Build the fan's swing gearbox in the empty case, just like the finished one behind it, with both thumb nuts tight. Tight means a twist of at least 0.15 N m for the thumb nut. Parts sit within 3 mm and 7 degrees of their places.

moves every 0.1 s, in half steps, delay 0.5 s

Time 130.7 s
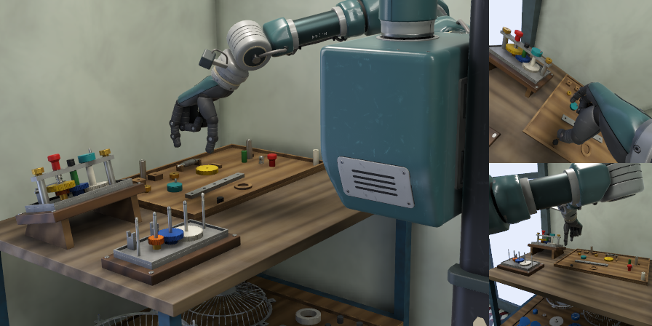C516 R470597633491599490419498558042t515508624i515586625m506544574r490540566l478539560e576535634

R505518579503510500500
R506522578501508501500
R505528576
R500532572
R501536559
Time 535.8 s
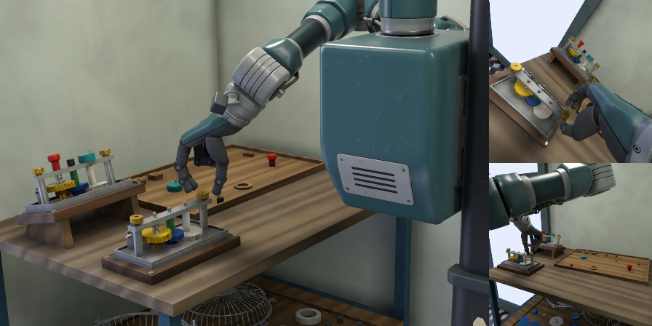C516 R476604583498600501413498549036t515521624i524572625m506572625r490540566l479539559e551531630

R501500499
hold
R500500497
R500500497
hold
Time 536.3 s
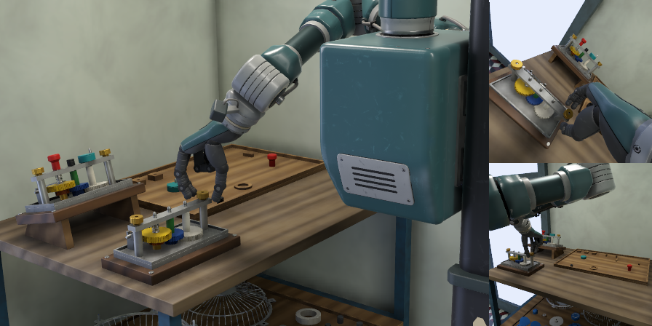C516 R476606583498600501413498549036t515521624i524572625m506572625r490540566l479539559e550533630

hold
Rt500504500i500496500m500496500
Rt500505500i500495500
Ri500495500m500495500
Rt500504500i500495500m500495500
Rt500503500i500495500m500495500
Rt500503500i500495500m500495500
Rt499504500i500495500m500495500
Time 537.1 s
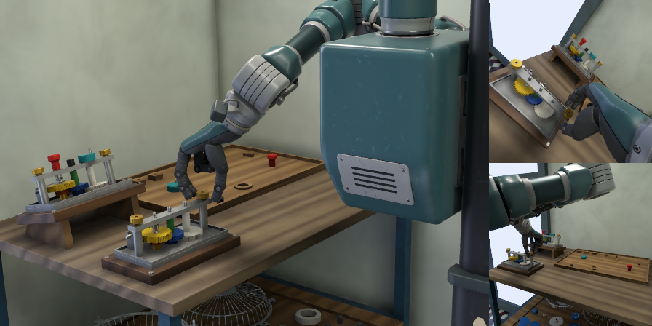C516 R476607583498600501413498549033t515523624i524570625m506570625r490540566l479539559e550533630

Rt499504500i500495500m500495500
Rt500504500i500494500m500495500
Rt500504500i500494500m500495500
Rt500505500i500493500m500495500
Rt500505500i499499499m500495500
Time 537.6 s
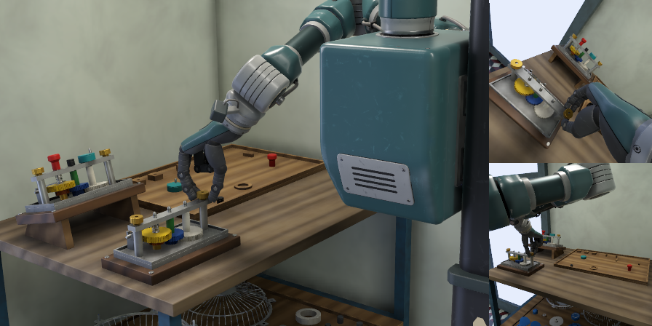C516 R476607583498600501413498549020t516528624i524563626m506563625r490540566l479539559e550533630

Rt500506500m501494500
Rt501501500m501494500
Rt501509497i498491498m500496497
Rt503519493i497484496m499492495r500500497l500501498
Rt504528489i496480494m499490493l501500497
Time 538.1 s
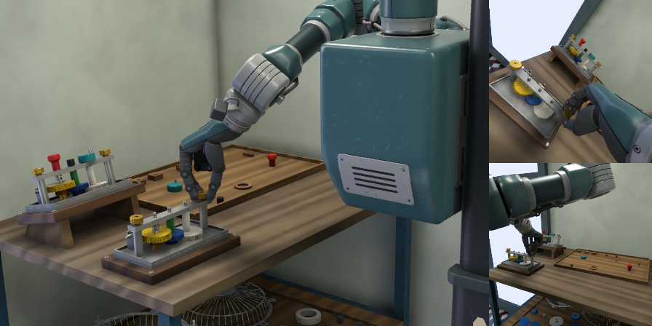C516 R476606583498600501413497549010t515533625i525558627m506557626r490540566l479539559e551533630

Rr500500497
Rr500500497l501501497
Ri495480492r500500497l501501498
R492506485499498501500m500498499r500500497l500500498
Rm500498500r500500497l500500498
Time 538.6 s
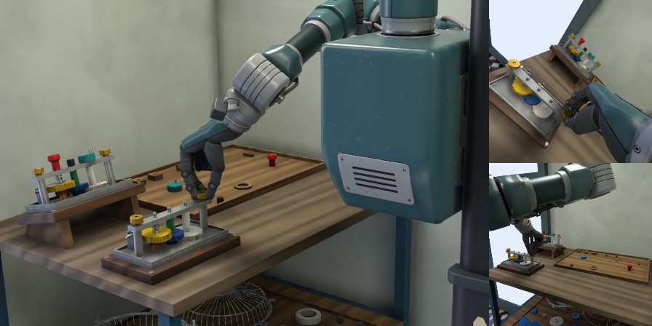C516 R476606584498600501413498549003t513536624i525557626m505551624r490540565l478539558e551533630

Ri494484494l500500498
R504498496500500500500t503505498r500501498l500501498 B500500499
R507498498m500499500r500501498l500501498
Rt501501500i494486494
Ri495485494r499501499
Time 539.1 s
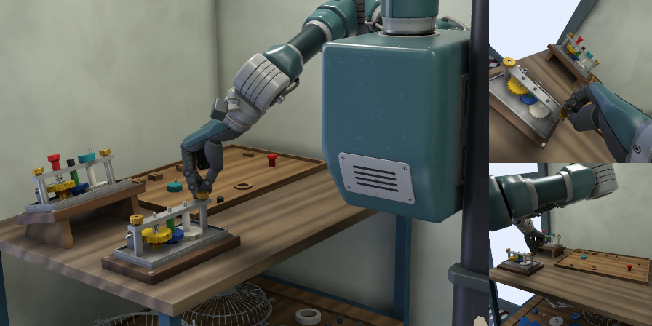C516 R476606586498600502413497550000t513552618i526554626m505543619r490540560l479540555e551533630

Rm500500501l500501499
R501498499500500500500t502502499i497484494r500502499 B500500500
hold
Rt502503499m500501501
R503500497m500500501
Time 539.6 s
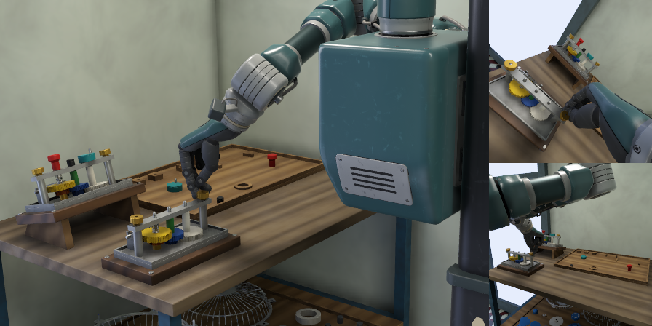C516 R475606585497600502413497550000t516560616i523552626m505541619r490541557l478541552e551533630

Rr499501500
Rt502498501i498490496m500505503r499500501l500500501
Rt501481506i501505500m501517505r500499502l501498503
Rt500467508i501518500m501529506r500498506l501497505
Rt500466508i501522500m501533506l500498504
Rt498455508i500519500l500499503
Rt498452506i499510499r500500502l500500502
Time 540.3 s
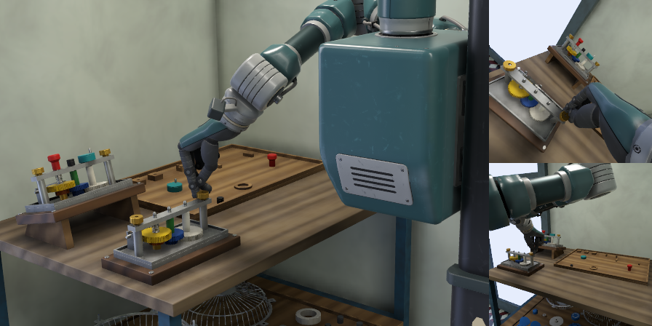C516 R475606585497600502413496550000t515559617i523551626m505539619r490543556l478542551e552533631

Rt498448505i499503499r500500502
Rt498447505r500500502l500500502
Rt499446505r500500502
Rt499447505r500500502l500500502
Rt500447504r500499502
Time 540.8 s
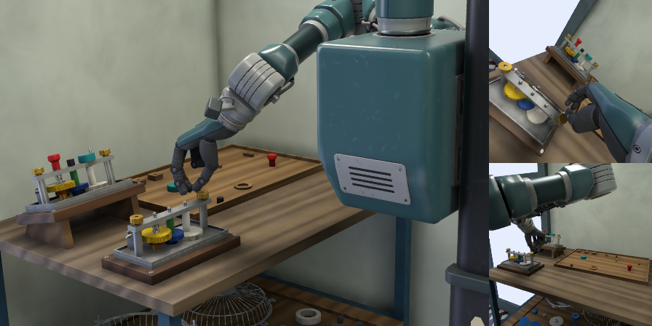C516 R473606587497600502414496550009t517549617i524572626m506572625r490541562l478539556e552533631

Rt500446504
Rt501445503
Rt501446503
R524506473497494495500
R525500466497490495500t502447502
R523494465495486493500t502447503
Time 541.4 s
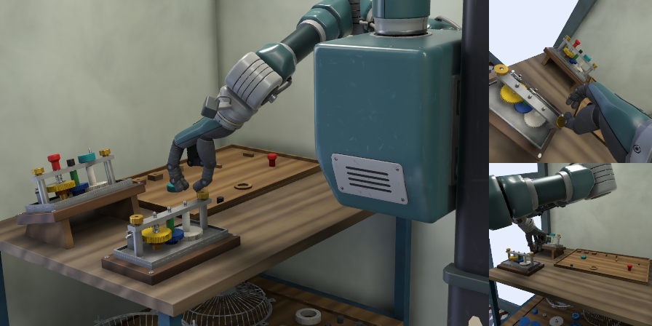C516 R472605588496600503414495551017t517542619i524574625m506574625r490540566l478539559e552532631

R524486467495480493500t504447503
R522478469497478495500t505447503
R513488482498480496500t507462499
R490492502498484496500t499511500
R489496506498490496500t497523502
R496496499499494499500t496523501
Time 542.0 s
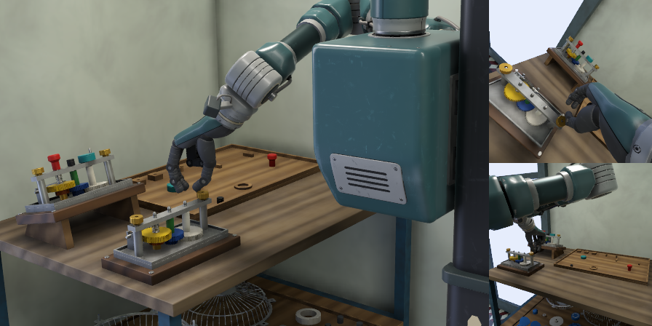C516 R472605587497600502411497546017t515542620i524574625m506574625r490540566l478539559e552532630

Rt497513500
Rt497506500
hold
Rt499501500
Rt500498500i500503501m500499499
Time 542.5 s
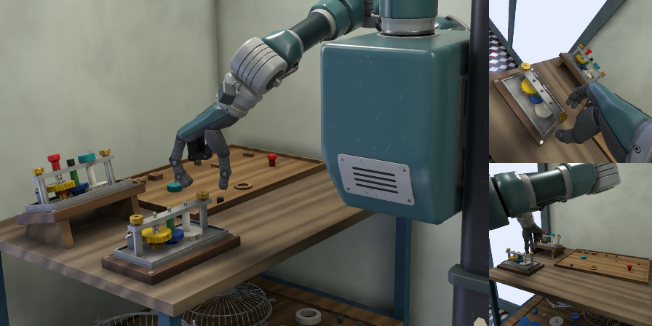C516 R475601583501600500406501533049t518511625i524574625m506574625r490540566l478539559e556530631

Rt500490501i498512502m499486491
Rt500479501i495522501m499473473
Rt500473499i493525499m500472462
Rt500478497i494520497m501485463
Ri496511497m501497478
Rm501499490
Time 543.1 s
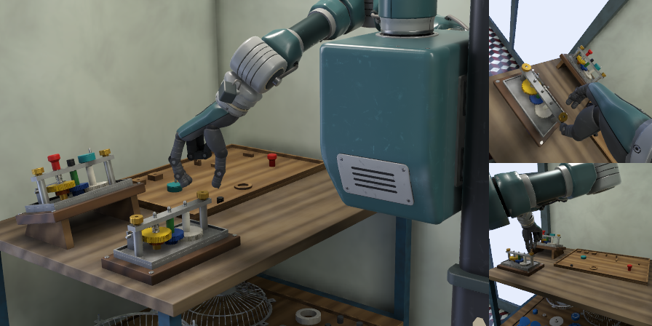C516 R475601583500600500405501532040t515519625i524575625m506574625r490540566l478539559e556530631

Rm500499494
hold
hold
hold
hold
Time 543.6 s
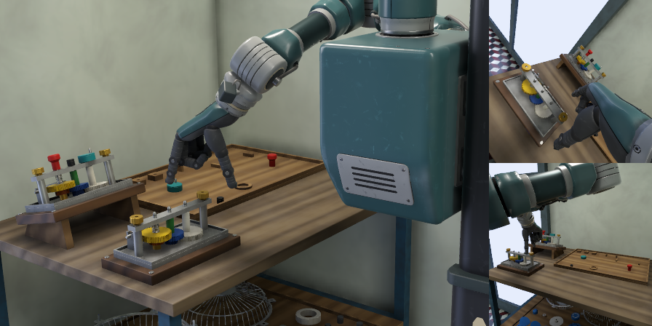C516 R475601583500600500405501532070t515490624i516605624m506544580r490540566l478539559e556530631

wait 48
Rt500510501i499496501
R501504499500504500500t500515502i499490502
R501508499500508500500t500516501i500488501
R501510499501508501500t500513500i500491499
R503510497501508501500t500511500i500496499
R501510499500508500500t500513500i500494499
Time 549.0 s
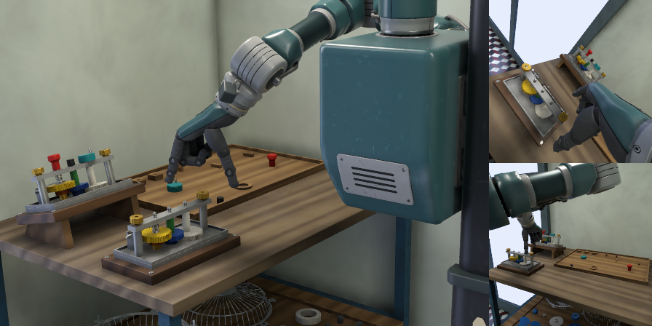C516 R475601583500600500405501532071t515488623i515605624m506543575r490540566l478539559e556530631

R501512499500508500500t500514500i500489500
R501512499501508499500i500489500
R501510499501508499500t500507500i500488500
R500508497501508501500t500501500i500489500
R500506497501508501500t500501500i500495500
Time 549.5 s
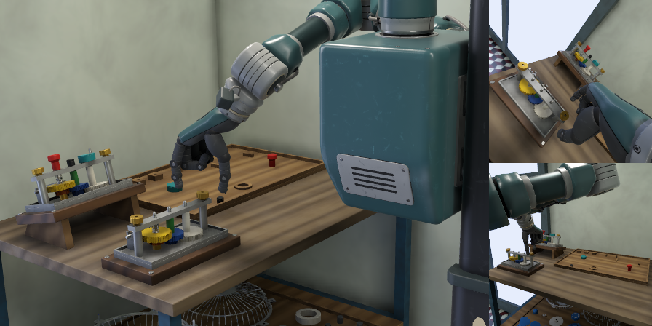C516 R475603583500600500408500538042t515510624i515590625m506543575r490540566l478539559e555531631

R500502497500506500500t500498500i500498500
R501500496500506500500t501506499i501494499m500500499r500500499
R501500496t501500500i500498500m500501500r501500500
Rt500505499i500494499m500500499r500500499
Rt500499500i500501500m500500501r500500501
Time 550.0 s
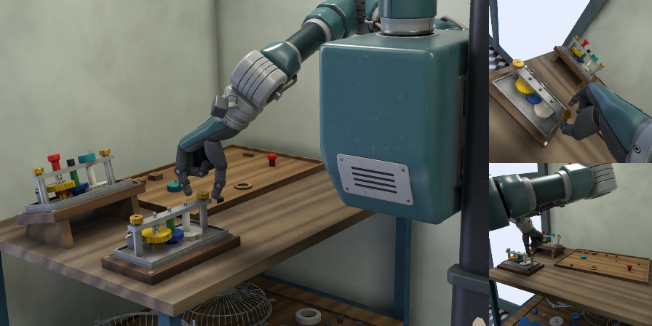C516 R475606584500600500411500545021t515522624i515573626m506543574r490540566l478539559e552533631

hold
hold
Rt500503500i499497500
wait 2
Rt500503500i500496500
Ri500496500
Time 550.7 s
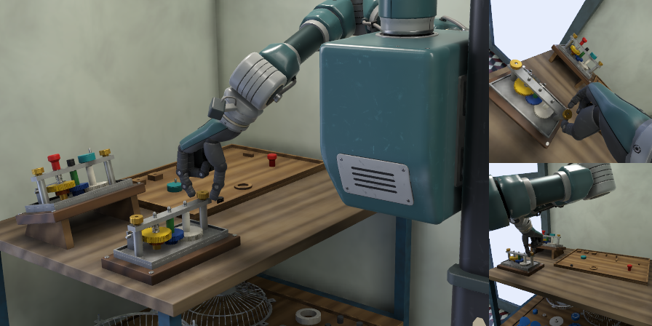C516 R475606583500600500412500548018t515524624i516570625m506543574r490540566l478539559e551533630

Rt500503500i500496500
Ri500496500
Rt499503500i500496500
Rt500498500i501496500
Rt500502500r500500499
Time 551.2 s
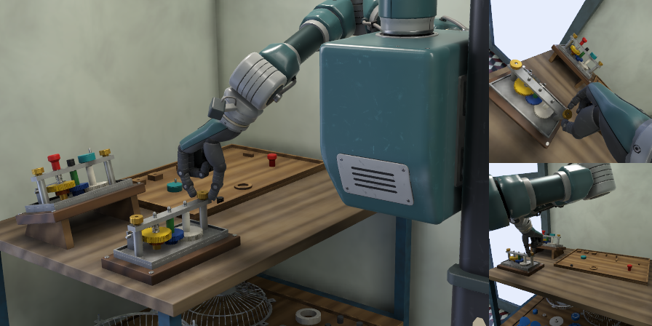C516 R475606583500600500412500548012t515528624i515566625m506543574r490540567l478539559e551533630

Rt501512497i502488496m500500498r500500498l500500498
Rt502521493i503480492m500500497r500500497l501500497
Rt502524491i504477489r500500497
Rt502525491i504476490m500500497r500500497l501501497
Rt502524491m500500497r500500497
Rm500500497r500500497l500500498
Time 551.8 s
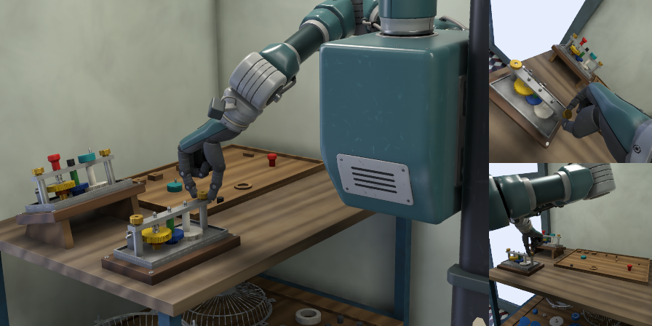C516 R475606583500600500412500548009t515529624i516562626m506543575r490540566l478539559e551533630

Rm500500497r500500497l500500498
hold
Rt503523491m500500497r500501497l500501498
hold
Rm500500497r500501498l500501498
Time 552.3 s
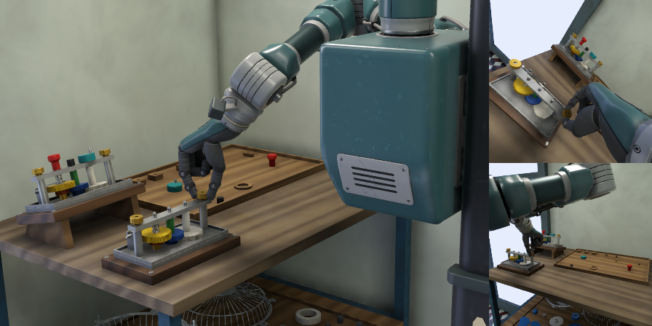C516 R476606584500600500412500548006t515531624i519560625m506544570r490540562l479540555e551533630

R500500494500502500500
R500500494500506500500
R500500494500510500500t503523491m500501498r500501499l500501499
R500500494500512500500
R500500494500514500500
R500500494500514500500t505523491r499501499
R500500494500512500500
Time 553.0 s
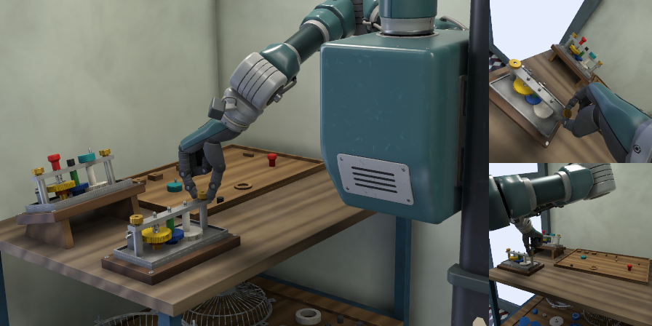C516 R476606584500600501413500549005t516532624i519561625m506544565r490541557l479541552e551533630

R500500494500512500500
R498500496500514500500e485494492
R497500495500514500500t507523492i500475489r500501500
R498500496501512499500
R498500496500512500500t509523491
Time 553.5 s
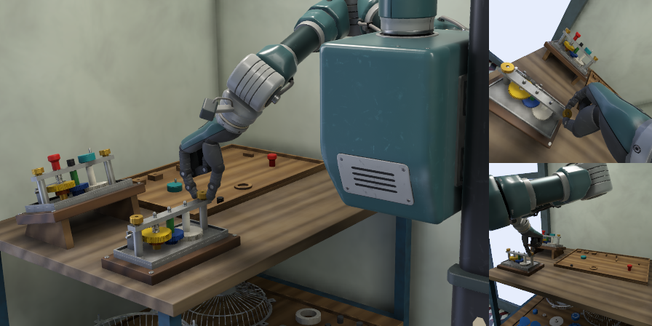C516 R476606583500600500419500559006t515532624i520561626m506545563r490542556l478542551e547533629

R498500496500514500500
R498502496500514500500
R498500496500512500500t511524491
R498500496
hold
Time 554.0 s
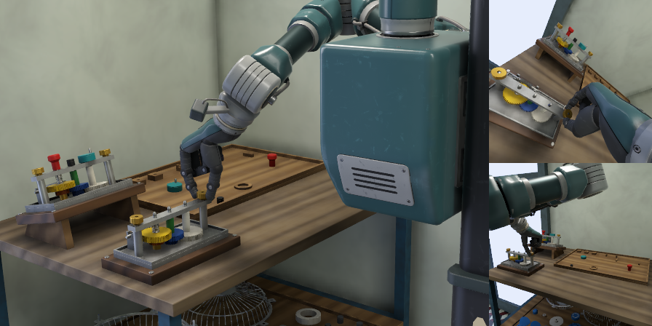C516 R476606583500600501427500568006t513532624i519560625m506545563r490543556l478542551e543532628

hold
R498500496500506500500t513525490i501477489
R498502496500510500500
R498502496501512499500
R498500496501512499500i504479491m500501500
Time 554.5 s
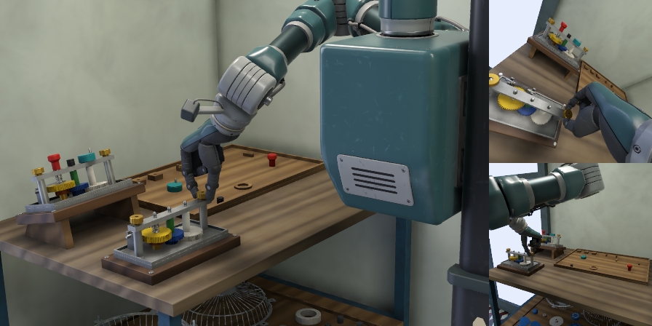C516 R475606583500600500434500575006t513532624i519560625m506545563r490543556l478542551e541532627

R498500496500512500500
R501500499500512500500i504478491
R505500497500510500500t493513495i504480492
Rt491502500
R508498491501504499500t492501501i503482492
